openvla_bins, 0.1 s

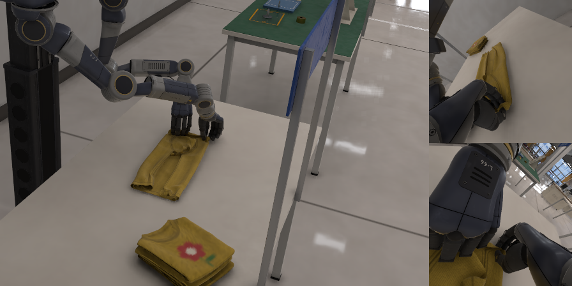R -36 -20 2101, -13 89 44, 39 -37 85, 4, tips 16 42 120, 21 59 124, 4 63 124, -12 61 122, -28 63 109. L -147 -44 2116, -12 89 44, -1 -44 90, 5, tips 16 -41 120, 21 -59 123, 4 -63 123, -13 -63 122, -28 -64 109. Base. Camera 1051, 11 -86 -50

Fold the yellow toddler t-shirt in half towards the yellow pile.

128 128 128 128 128 128 28 128 127 128 128 129 128 128 128 128 128 127 128 128 127 128 128 128 128 128 128 128 24 128 130 128 128 128 128 128 128 128 128 129 128 128 129 128 128 128 128
